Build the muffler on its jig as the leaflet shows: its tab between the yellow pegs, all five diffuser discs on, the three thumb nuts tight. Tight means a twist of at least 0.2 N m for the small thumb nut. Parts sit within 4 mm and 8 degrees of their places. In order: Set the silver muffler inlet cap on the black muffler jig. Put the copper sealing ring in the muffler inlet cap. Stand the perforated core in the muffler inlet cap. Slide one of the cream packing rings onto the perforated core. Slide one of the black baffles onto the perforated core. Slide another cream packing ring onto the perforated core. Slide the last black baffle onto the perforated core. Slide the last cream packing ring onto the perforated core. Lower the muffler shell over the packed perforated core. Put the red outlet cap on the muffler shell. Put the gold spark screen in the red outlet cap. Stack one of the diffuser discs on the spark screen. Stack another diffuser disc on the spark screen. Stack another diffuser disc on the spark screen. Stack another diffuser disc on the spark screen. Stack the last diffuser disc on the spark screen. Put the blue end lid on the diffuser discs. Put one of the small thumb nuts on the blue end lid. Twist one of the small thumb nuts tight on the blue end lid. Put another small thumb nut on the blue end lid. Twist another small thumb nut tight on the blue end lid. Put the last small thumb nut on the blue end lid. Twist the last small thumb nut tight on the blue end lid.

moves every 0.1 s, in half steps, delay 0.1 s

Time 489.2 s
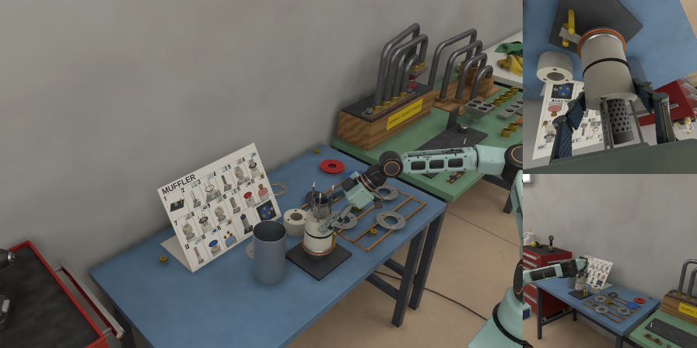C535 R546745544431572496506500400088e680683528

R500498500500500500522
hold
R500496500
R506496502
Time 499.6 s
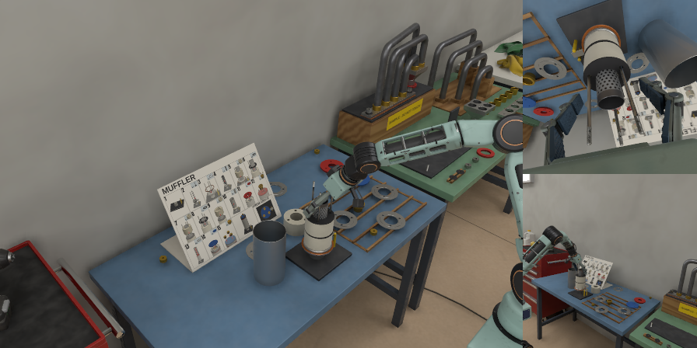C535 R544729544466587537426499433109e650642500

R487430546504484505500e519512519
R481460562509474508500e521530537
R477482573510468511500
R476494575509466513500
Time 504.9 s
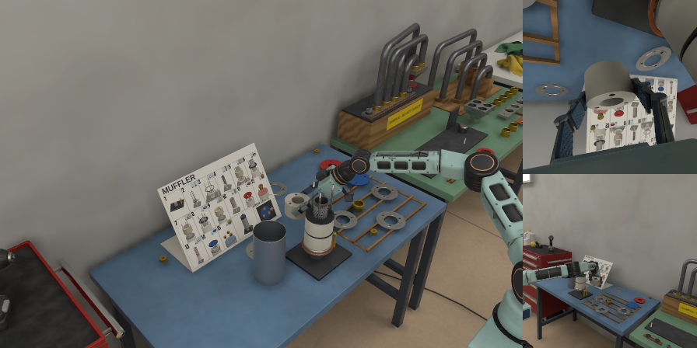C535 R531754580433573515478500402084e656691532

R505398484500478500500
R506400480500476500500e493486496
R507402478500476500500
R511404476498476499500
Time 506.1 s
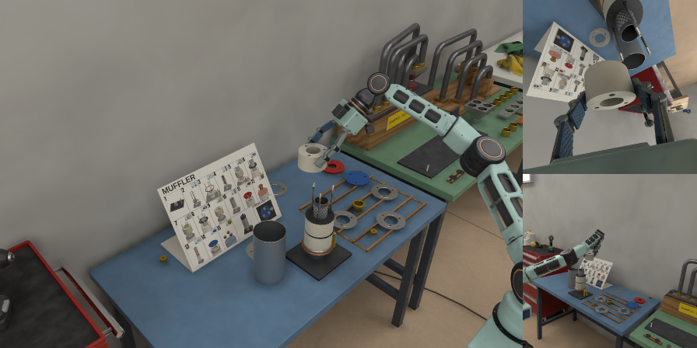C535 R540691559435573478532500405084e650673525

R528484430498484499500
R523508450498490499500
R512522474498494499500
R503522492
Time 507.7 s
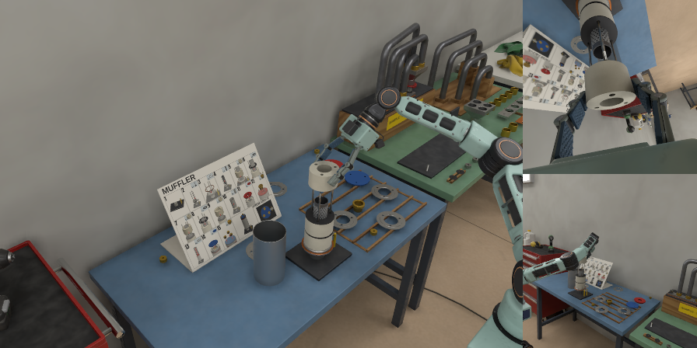C535 R546700545437572471542500409084e664677528

R502544501
R500560500
R500556500
R500544500
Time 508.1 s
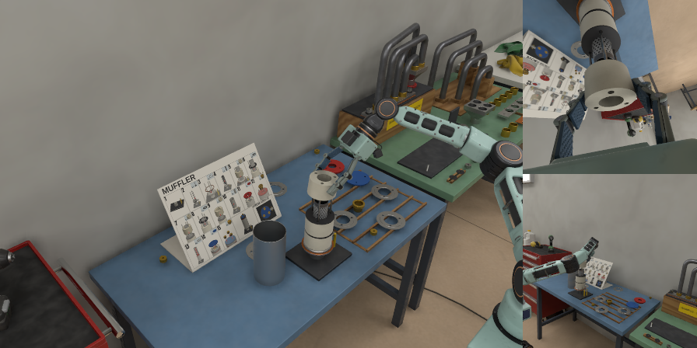C535 R546710545437572471542501409085e667681529

R502542501
R501544503500500500490e506526509
R501566503499500497497e508536510
R500588504
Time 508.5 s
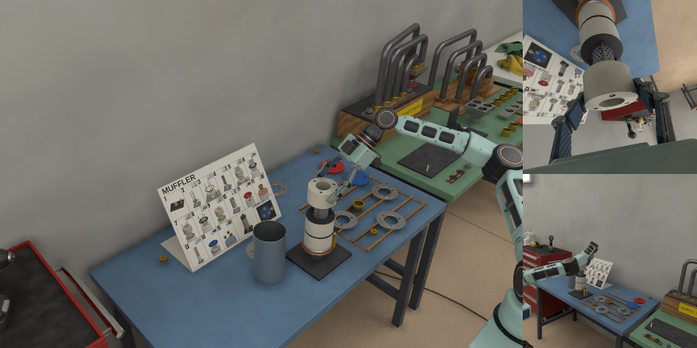C535 R546716544436571471542501409090e669684530

R497552501
R504524500
R502512501
R501504503501500498500
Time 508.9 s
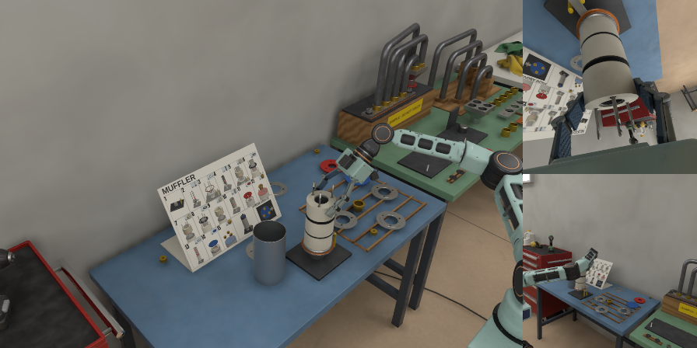C535 R546729545437572471542500409090e670691532

hold
hold
R502500501501500498528
R502498501
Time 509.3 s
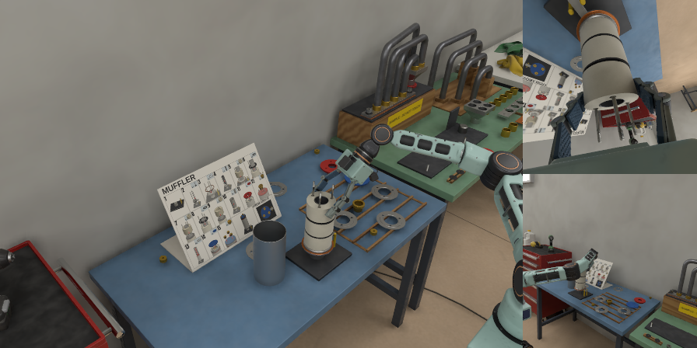C535 R546730545437572471542500409091e670691532

hold
R498490499
R501466498
R499438497501502498500
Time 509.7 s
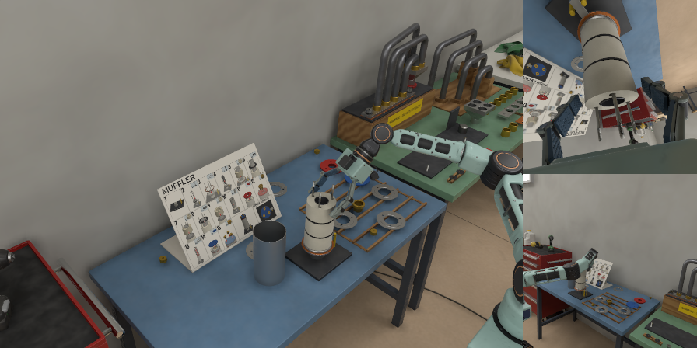C535 R546729545438573471542500409119e670690532

R476424485504512493500e475442484
R447424471506520487500
R424442458506526483500
R415466455506530480500
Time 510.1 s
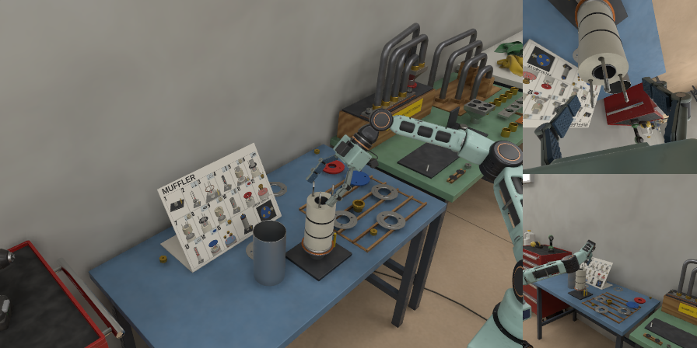C535 R541714542440577478535500406119e664678528

R413488454506530480500
R415504455504530479500e394460453
R417526458503530481500e391482456
R419546460503530481500e390496453
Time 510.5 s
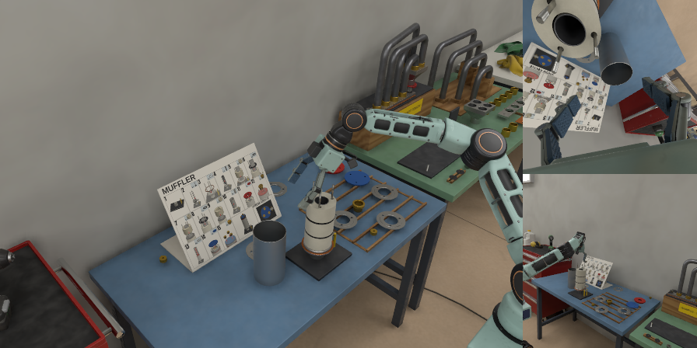C535 R522710532450586493513499401119e642664518

R438564467503528481500e405510460
R456574476501524484500e425522473
R474566488499518490500
R491542496499510494500
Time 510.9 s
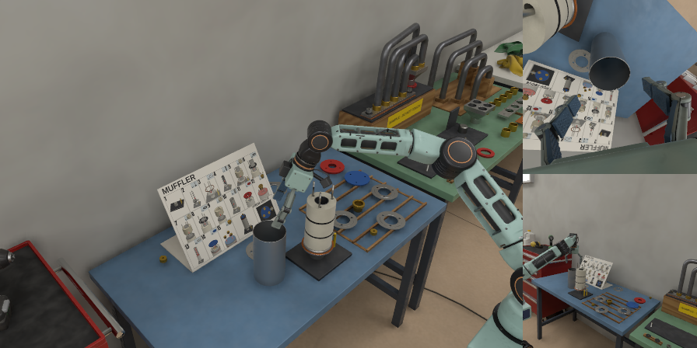C535 R508723525463593503492500400119e620666509

R498520499499504497500
hold
hold
hold
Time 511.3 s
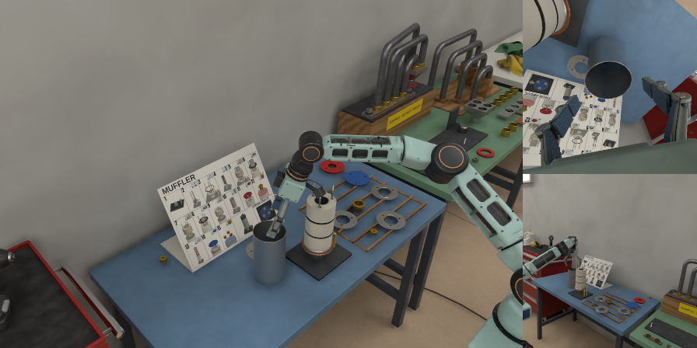C535 R507729524466594504488500401119e617668508

R493530503
R486560503
R486572503
R492562502
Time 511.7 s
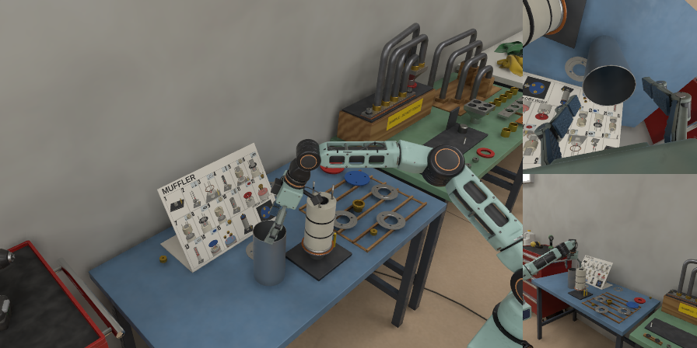C535 R505737525466594504488500401119e616671509

R497548501
R498532499e499516509
R500516500
hold
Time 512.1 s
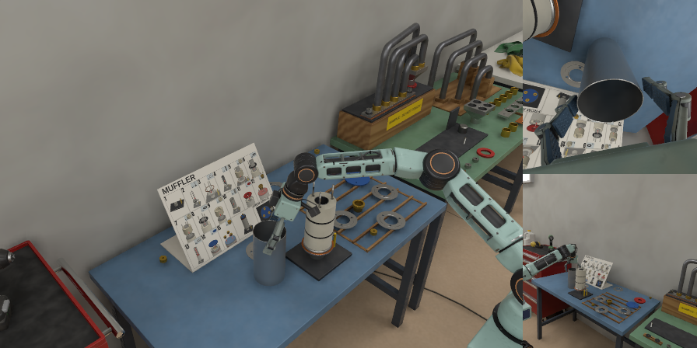C535 R504747525466594504488500401119e615675511

hold
R500498500500500500478
hold
R500500500
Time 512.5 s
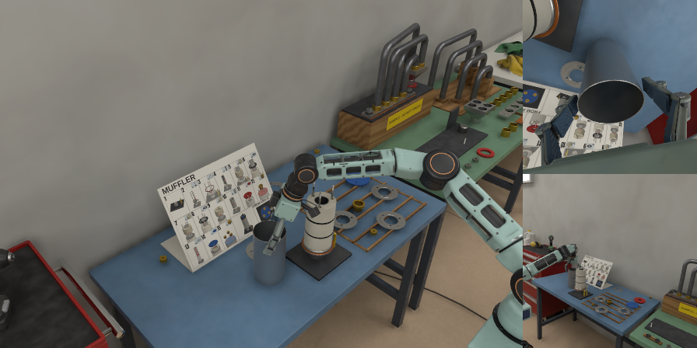C535 R504747525466594504488500401115e615675511

hold
hold
hold
R503496499500500500493
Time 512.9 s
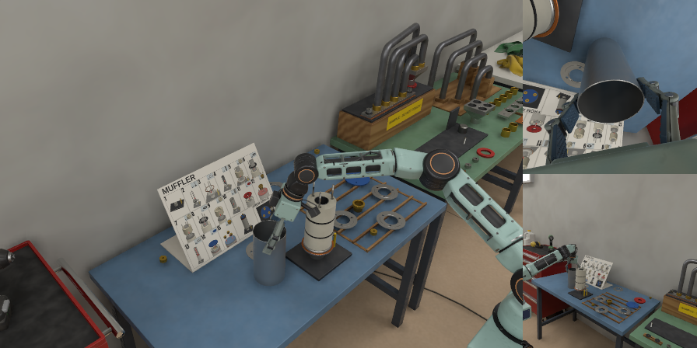C535 R504747525466594504488500401102e615675511

R512470496
R524438492
R532404487
R536392488e535448489
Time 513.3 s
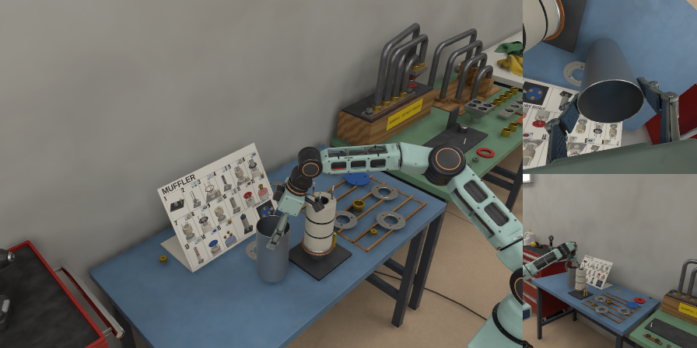C535 R507739524466594504488500401102e618671511

R539390487e535450489
R541392488e535452487
R539394487e532454483
R539394487e529456478
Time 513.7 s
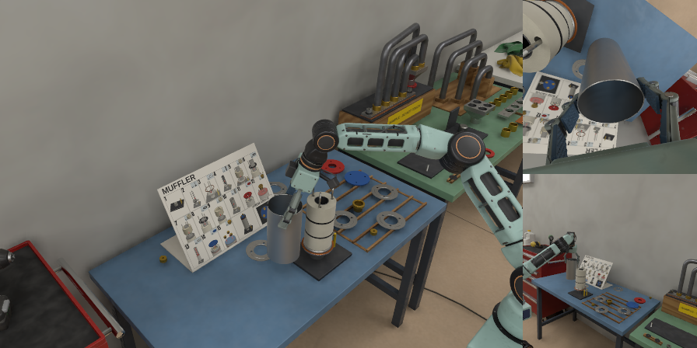C535 R516716521466594504488500401102e626660508

R539392487e527458477
R541392488e523462475
R541394491e521464475
R542398494e515468474
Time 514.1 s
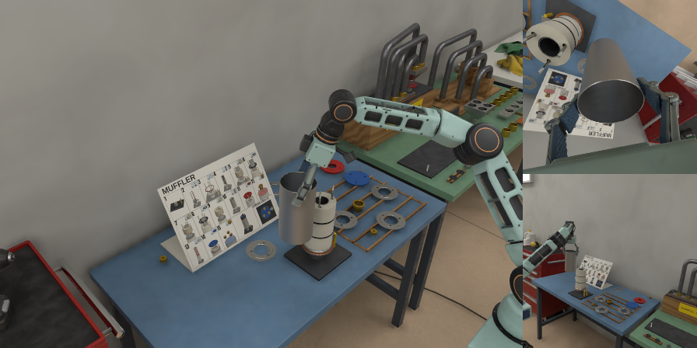C535 R525694518466594504488500401102e632651504

R542396498502504501500e511468472
R544398505502508501500
R547402523500514500500
R548416543500520500500
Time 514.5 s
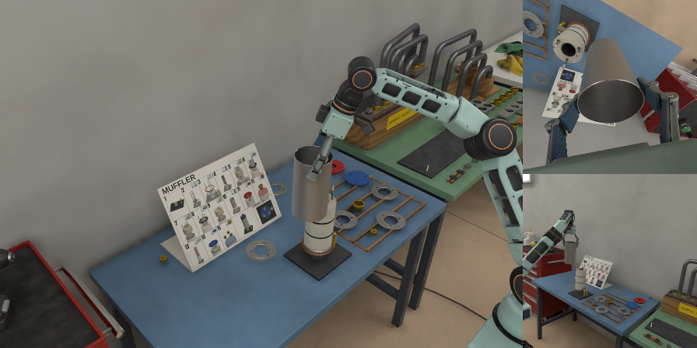C535 R534672519466594505484500401102e635645498

R545440570500528500500
R543464588502532501504
R534488591502532501500
R524502580500528500500
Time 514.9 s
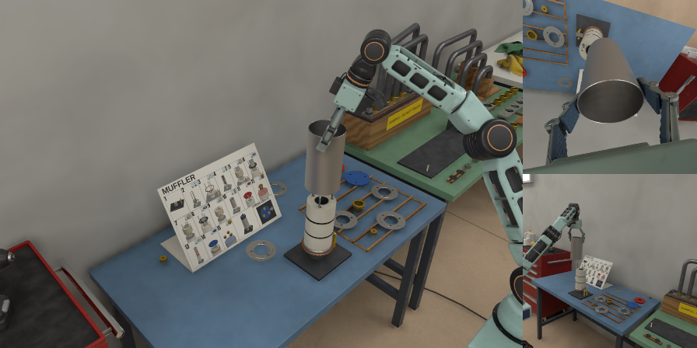C535 R543661535468594512464500407102e633643495

R511516550501516498500
R500526522e514508519
R500520507e522504517
R502510501e515502507
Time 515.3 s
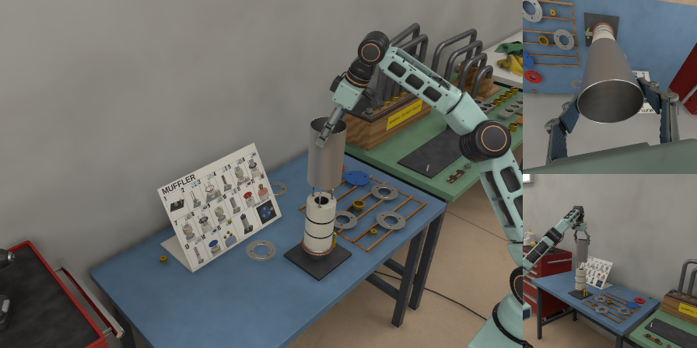C535 R545666544470594516455501411102e632646498

R502504497e508500503
Re504500500
hold
hold
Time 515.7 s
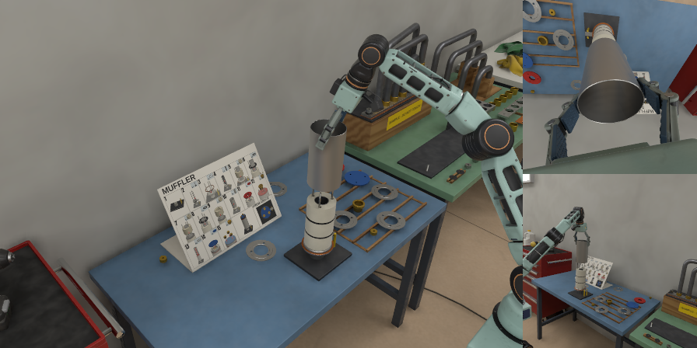C535 R545668544470594516455500411102e635646499

hold
hold
hold
R501494498
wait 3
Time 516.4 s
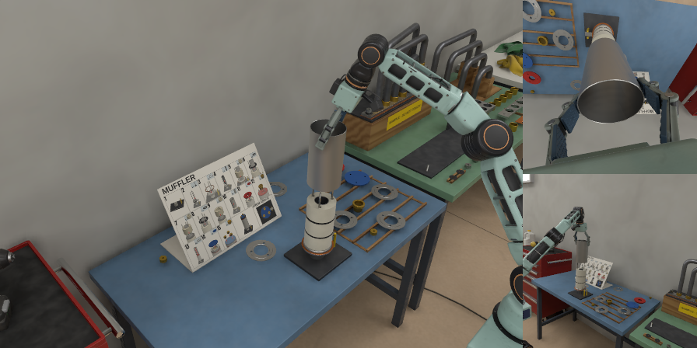C535 R545667544470594515455500411102e634646499

R504516498501500503500
R503538495
R505554496
R500554496
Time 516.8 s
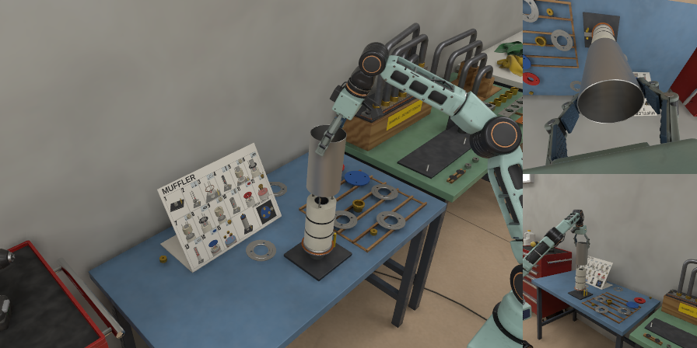C535 R546674544469594516455500411102e640645501

R502548497500500500500
R502536497
R502530497
R503530499
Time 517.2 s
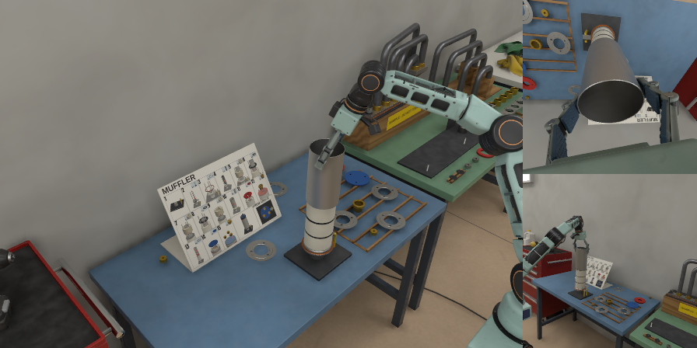C535 R545685544468594516455500411102e646645503

R502544501
R502562501e518512516
R500576500e519516519
R501584498e517516518
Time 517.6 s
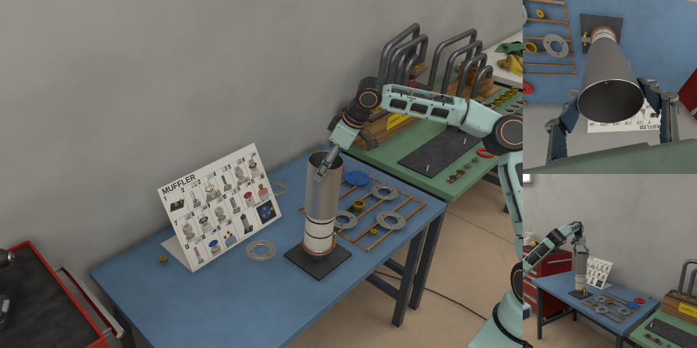C535 R545697544469594516454500411102e649646505

R501584498e512516518
R503578499e510516518
R503564499
R501546498
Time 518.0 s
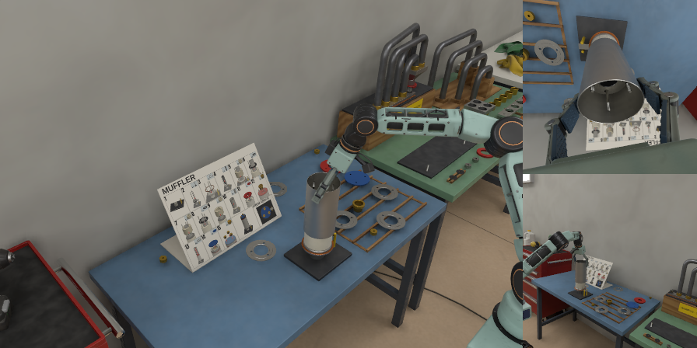C535 R545716544469594516454500411102e652650509

R501530498
R503518499
R503506499
hold
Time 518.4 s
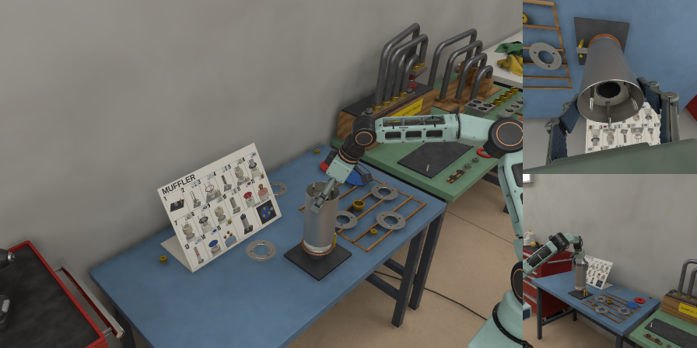C535 R545723544469594516455500411102e652651511

R501494498
hold
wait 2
R501504498
R501514498502500501500
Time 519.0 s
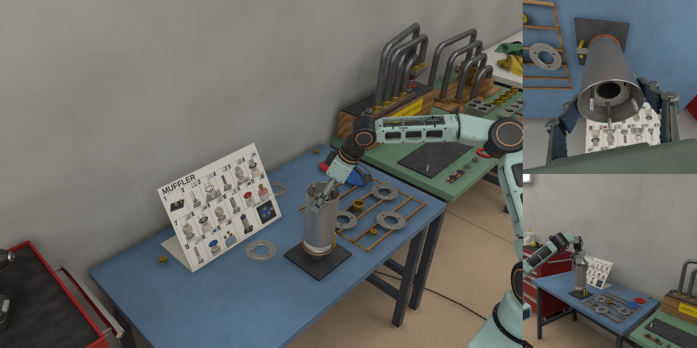C535 R545724544469594516455500411102e652651511

R501520498
R502516501
R500514500
R501512498
